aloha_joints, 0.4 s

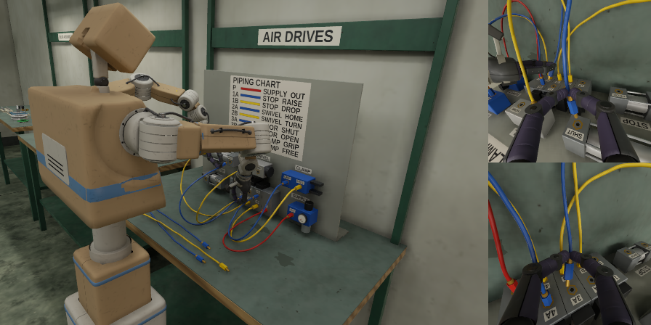R joints 86 11 -111 66 -40 7 65, 521 -56 78, 22 41 -88, 5 90 43, 0, tips 0 -8 146, 0 7 147. L joints 104 13 -114 74 -46 20 68, 519 65 199, 17 -41 -90, 6 91 -41, 0, tips 0 8 147, 0 -9 147. Torso joints 592. Base. Camera -340 -881 631, 70 65 -31, 69 -72 6
[1.823, 0.235, -1.991, 1.286, -0.796, 0.347, 1.191, 0.00, 0.000, 0.008, 0.147, 0.000, -0.009, 0.147, 1.499, 0.197, -1.945, 1.145, -0.692, 0.121, 1.130, 0.00, 0.000, -0.008, 0.146, 0.000, 0.007, 0.147, 0.592, 0.000, 0.000, 0.000]

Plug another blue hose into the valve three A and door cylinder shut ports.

[1.814, 0.201, -2.007, 1.190, -0.794, 0.396, 1.154, 0.00, 0.000, -0.023, 0.128, 0.000, 0.032, 0.118, 1.479, 0.104, -1.961, 0.962, -0.689, 0.202, 1.091, 0.00, 0.000, 0.020, 0.129, 0.000, -0.032, 0.118, 0.592, 0.000, 0.000, 0.000]
